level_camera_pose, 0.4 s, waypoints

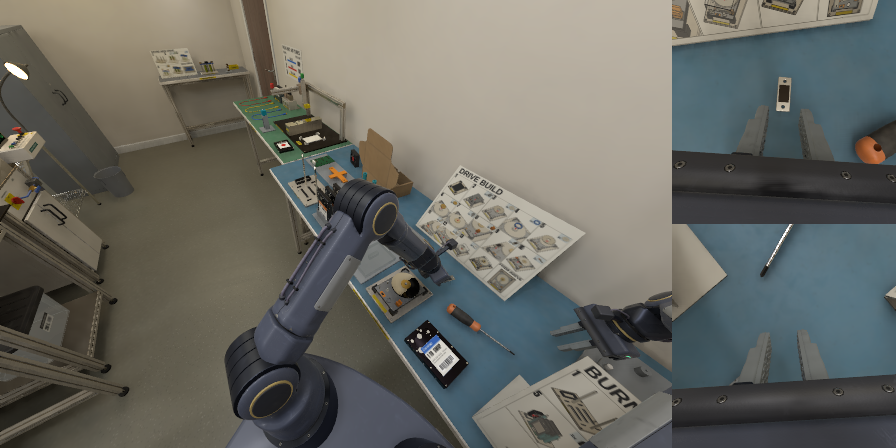R 608 655 199, -38 92 6, 11 -2 99, 26. L 368 681 421, 61 77 17, 27 0 -96, 30. Camera 736, 0 71 70, 100 0 0
R652664300462592506511498599026 L592670355561577517527500404030

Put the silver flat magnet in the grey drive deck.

R671664277469595491466497594026
